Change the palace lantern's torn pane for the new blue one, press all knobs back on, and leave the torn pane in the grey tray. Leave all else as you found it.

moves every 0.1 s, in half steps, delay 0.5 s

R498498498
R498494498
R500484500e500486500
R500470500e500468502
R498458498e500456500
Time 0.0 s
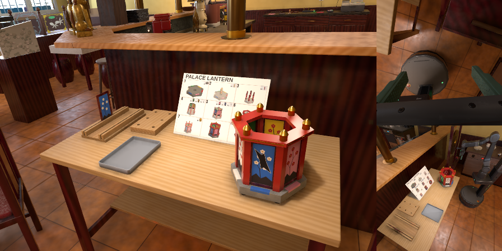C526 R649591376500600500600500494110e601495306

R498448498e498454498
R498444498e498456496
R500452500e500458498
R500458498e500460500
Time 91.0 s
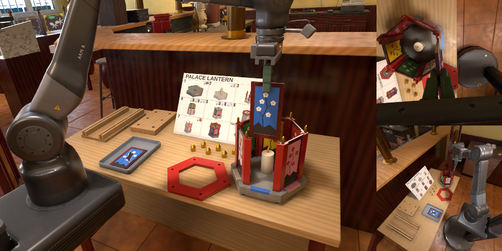C526 R549564420500600500457500410004e461478410

hold
R496520500
R496544500
R497566499
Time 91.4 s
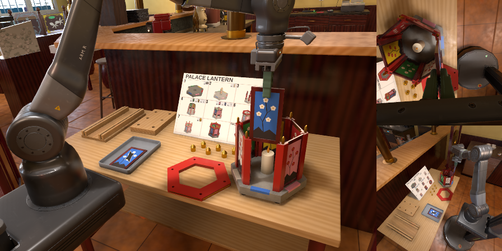C526 R549567420500600500457500410004e462478411

R497576499
R497582499
R498582501
R498582501
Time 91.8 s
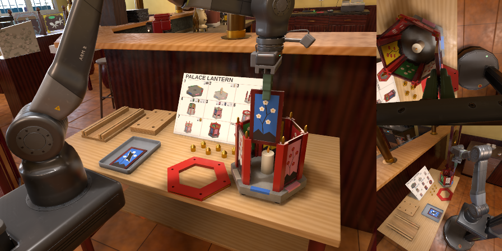C526 R549571420500600500457500410004e463479411

R496580500
R496568500
R497554499
R497536499
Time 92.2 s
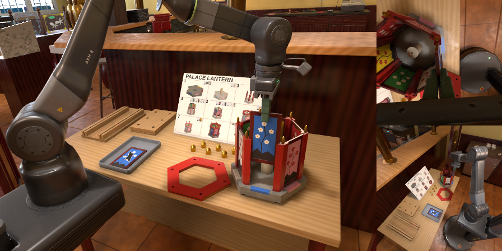C526 R550589420500600500457500410004e470484413

R496522500500500500526
R496508500
hold
hold
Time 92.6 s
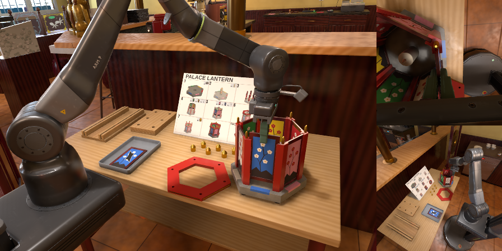C526 R549604420500600500457500410004e476489415

hold
hold
hold
hold
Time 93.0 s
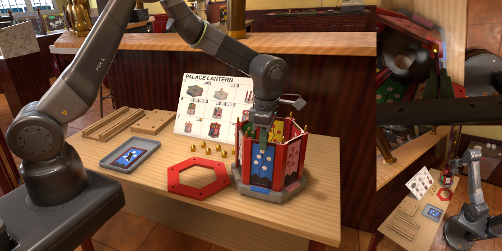C526 R549608420500600500457500410025e477491415

R497476499
R498452501500500500536
R491426509
R480416520
R462430541
R444458562
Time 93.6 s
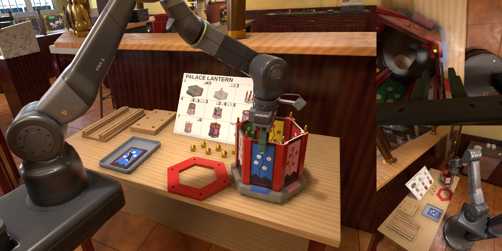C526 R549608420500600500457500410030e477491415

R435484575
R432500579
R432512579
R432520579
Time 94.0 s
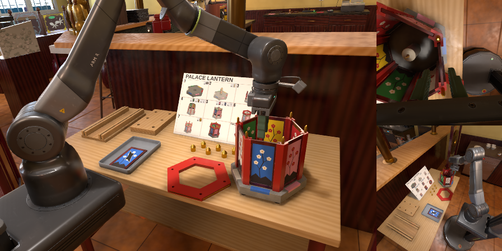C526 R548594422500600500456500410036e470485414

R433532576
R436544572
R441556568
R446566561
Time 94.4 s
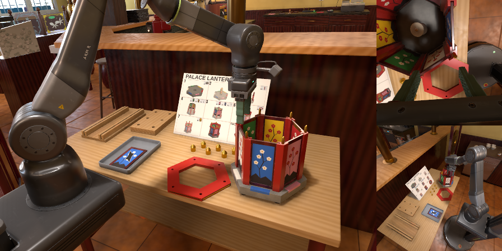C526 R533590440500600500457500410066e458478421

R457578550
R463588540
R472594530
R478598523
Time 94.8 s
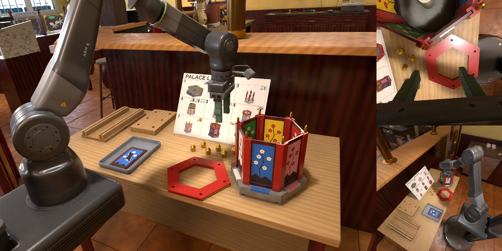C526 R520598456500600500456499410066e454480430

R485600515
R491596510
R495576504
R497552499
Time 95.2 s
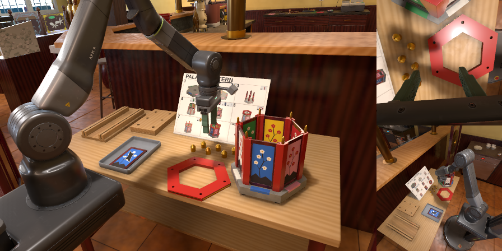C526 R511616466500600499457499410066e458488442

R497524499
R499506498
hold
hold
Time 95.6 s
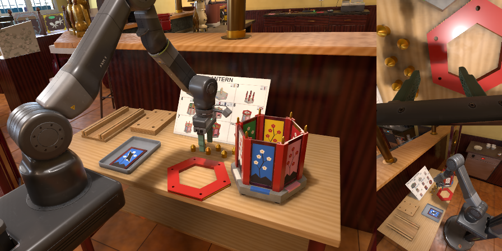C526 R509635470499600500457499410066e464497449

hold
hold
hold
hold
hold
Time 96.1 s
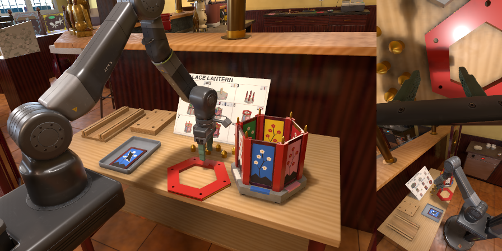C526 R509642470500600500457500410066e467502452

R500512500
R500526500
R498534501
R497534499
R497530499
R497524499
R497512499
hold
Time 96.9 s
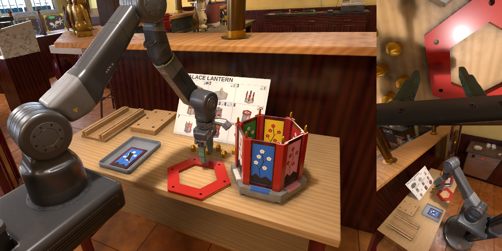C526 R509645470500600500457500410066e468504453

R499500498
R499500498499500498460
R499498498499500498460
R497498499500500500460
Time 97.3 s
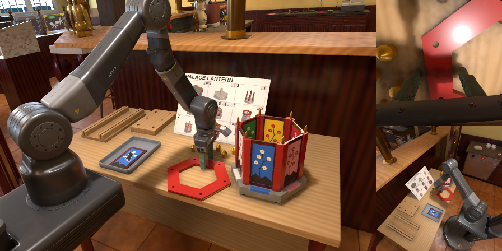C526 R509652470500600500457500410066e471509456

hold
R497498499500500500460
R498498501502500499490
R497498499502500499490
R499498498500500500490
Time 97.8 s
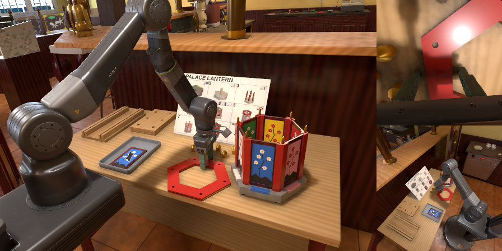C526 R509652470500600500457500410066e471510456

hold
hold
hold
hold
R497474499
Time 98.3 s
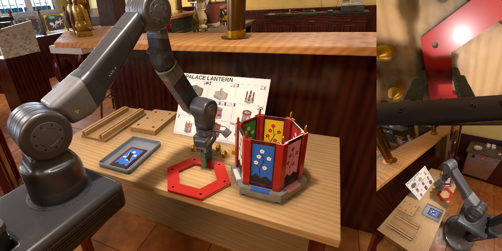C526 R509652470500600500457500410043e471510456

R497446499
R497414499
R497394499
R497384499
R497386499
R498386501
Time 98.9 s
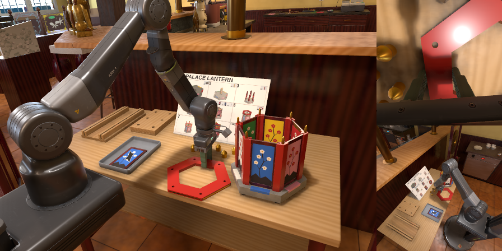C526 R509649470500600500457500410043e469506454

R498388501500498500500
R499392498500486500500
R504396498500472500500
R512404497498466501500
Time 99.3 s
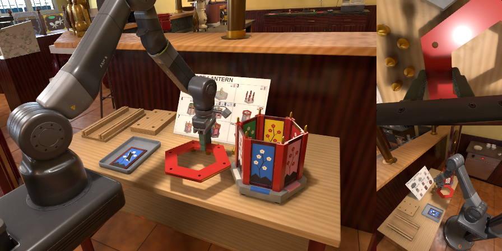C526 R509630470500600500457500410043e462494447

R519416494498464501500
R527430492498462501500
R533440492498462501500
R541454488500462500500
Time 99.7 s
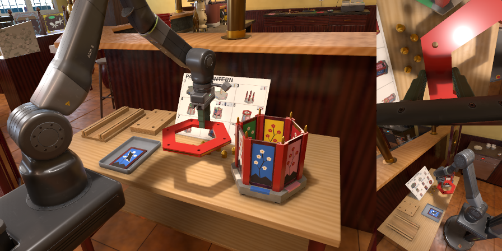C526 R509606470500600501460501408043e451481437

R549466482499462498500
R557478481499462498500
R565488480497464499500
R573502478498464501500
